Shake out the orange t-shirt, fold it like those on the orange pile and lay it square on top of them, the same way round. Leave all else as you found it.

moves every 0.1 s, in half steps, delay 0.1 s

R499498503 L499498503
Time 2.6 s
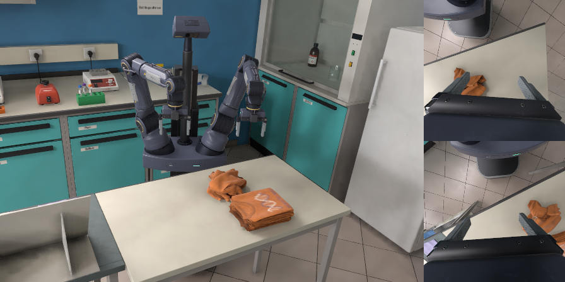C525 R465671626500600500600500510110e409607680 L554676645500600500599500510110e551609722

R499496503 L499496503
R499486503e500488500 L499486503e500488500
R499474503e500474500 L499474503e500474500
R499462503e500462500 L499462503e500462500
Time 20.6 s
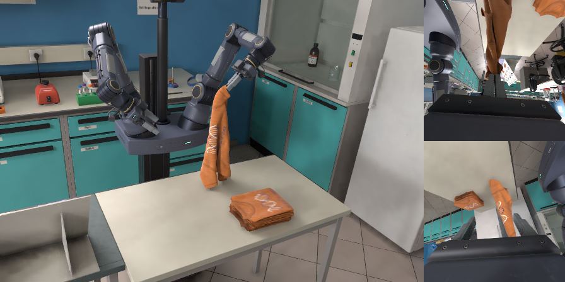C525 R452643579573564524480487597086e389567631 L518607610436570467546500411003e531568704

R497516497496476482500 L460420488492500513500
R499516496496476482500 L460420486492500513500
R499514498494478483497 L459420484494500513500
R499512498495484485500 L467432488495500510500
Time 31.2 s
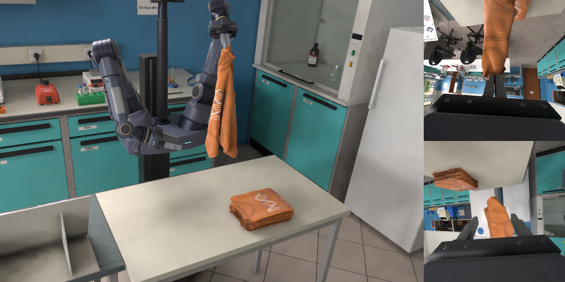C525 R475665589593530521478500598074e399577606 L517568608521558421597500526003e517566724

R516512510501506496500 L509490510499470498500
R516512510501506496500 L507488510500472500500
R513510508501504496500 L505490509500476500500
R509506508501502497500 L504492507500482500500
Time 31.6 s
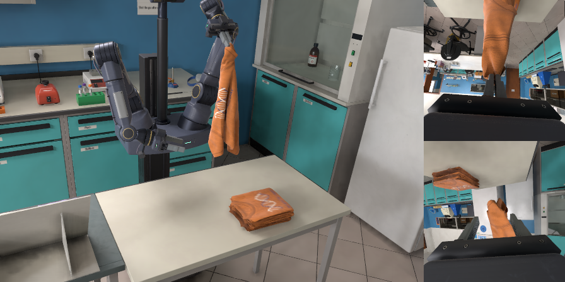C525 R479668591595527516483500599070e401580602 L519565609539558428588500548003e523566715

R504502507501502497500 L501496504500490500500
hold
R499498503
hold
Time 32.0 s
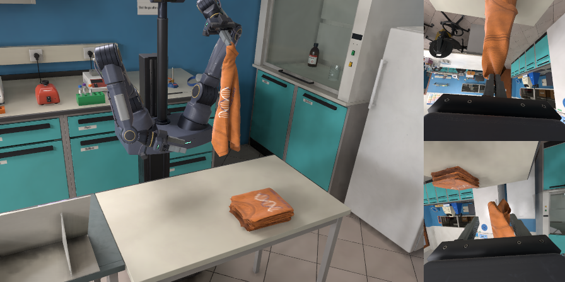C525 R480669592596525516484500599070e401581601 L520565609544558431585500553003e524566713

hold
hold
hold
R499498503
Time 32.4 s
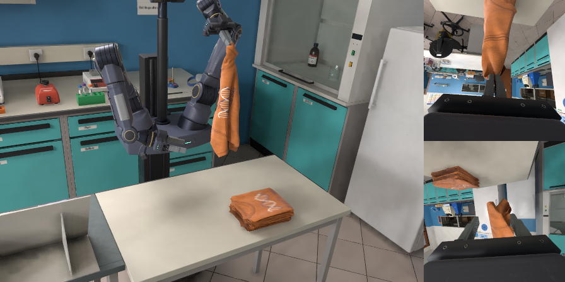C525 R479669592596525516484500599070e401581601 L520565609544558431585500553003e524566713

hold
hold
hold
hold
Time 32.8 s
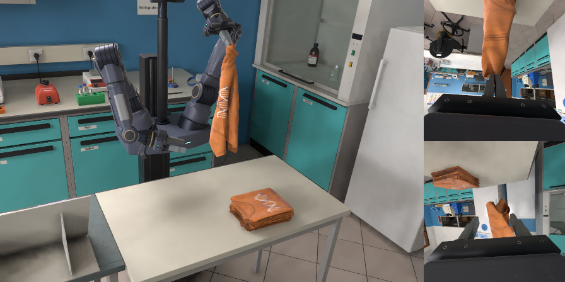C525 R479669592596525516484500599070e401581601 L520565609544558431585500553003e524566713

hold
hold
hold
hold
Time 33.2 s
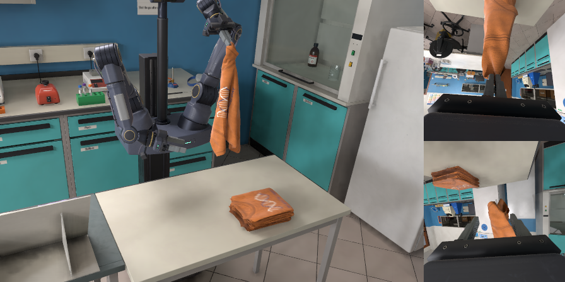C525 R479669592596525516484500599070e401581601 L520565609544558431585500553003e524566713

hold
hold
hold
hold
hold
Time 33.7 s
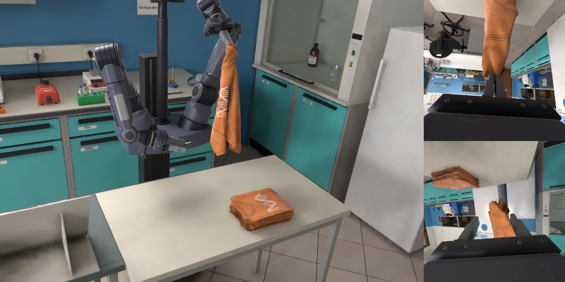C525 R479669592596525516484500599070e401581601 L520565609544558431585500553003e524566713

hold
hold
hold
hold
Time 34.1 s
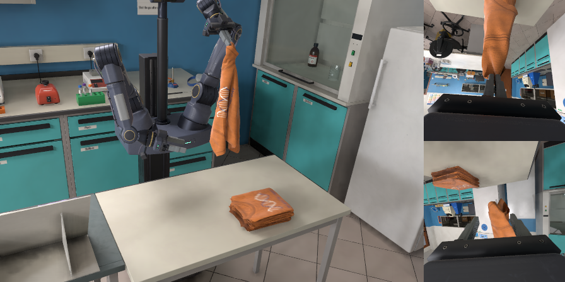C525 R479669592596525516484500599070e401581601 L520565609544558431585500553003e524566713

hold
hold
hold
hold
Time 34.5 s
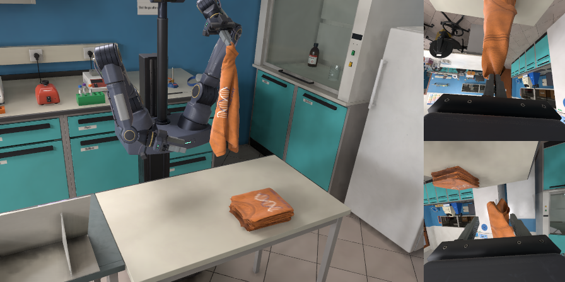C525 R479669592596525516484500599070e401581601 L520565609544558431585500553003e524566713

hold
hold
hold
hold
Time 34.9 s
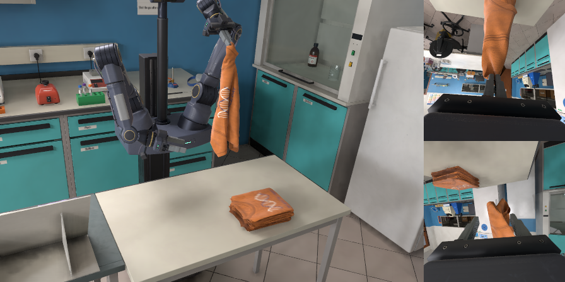C525 R479669592596525516484500599070e401581601 L520565609544558431585500553003e524566713

hold
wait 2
R514498504
R530500507
R547506510
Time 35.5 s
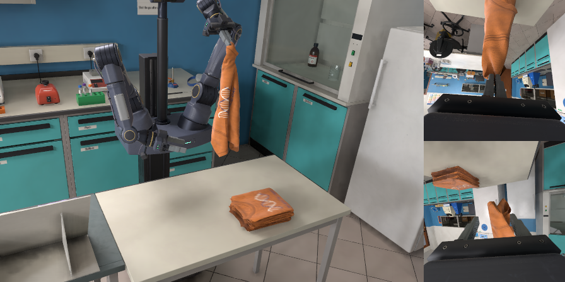C525 R481668592596525516484500599070e403581601 L519565609544558431585500553003e524566713

R557510509
R564512509
R566510510
R568510509 L499498504
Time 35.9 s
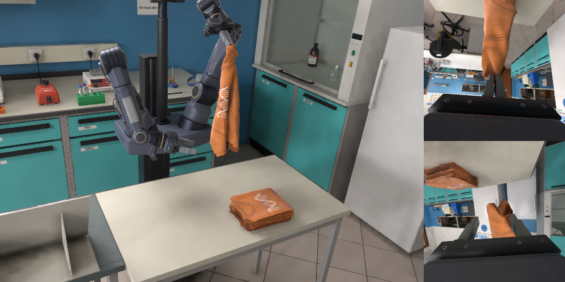C525 R492670593596525516484500599070e408584598 L520565609544558431585500553003e524566713

R568508508
R568508509
R567510512
R564510511
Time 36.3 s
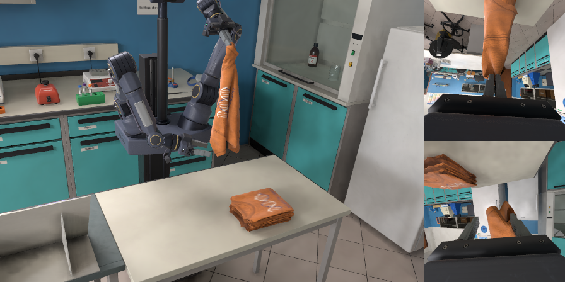C525 R507673594595525516484500599070e417588594 L520565609544558431585500553003e524566713

R562510509
R549508507
R534504508
R516500505
